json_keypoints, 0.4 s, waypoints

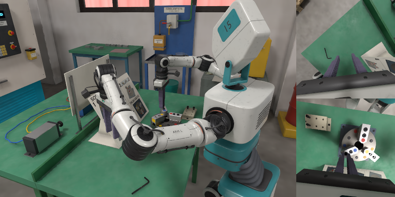R 454 20 136, 0 0 -100, -34 94 0, 11. L 379 440 198, 0 0 -100, 99 -16 0, 50. Base. Camera -234 885 697, 61 -67 -42, -74 -67 -2
{"right": {"points": [455.1, 20.1, 255.5, 459.7, 5.4, 135.5, 449.3, 34.1, 135.5]}, "left": {"points": [379.4, 440.6, 318.4, 413.8, 434.9, 198.4, 345.1, 446.0, 198.4]}, "base": [0.0, 0.0, 0.000]}

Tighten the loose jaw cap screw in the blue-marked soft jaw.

{"right": {"points": [454.9, 15.8, 255.5, 453.5, 5.5, 135.5, 456.7, 25.2, 135.5]}, "left": {"points": [379.6, 440.6, 318.4, 413.9, 434.9, 198.4, 345.2, 446.0, 198.4]}, "base": [-0.1, 0.0, 0.000]}
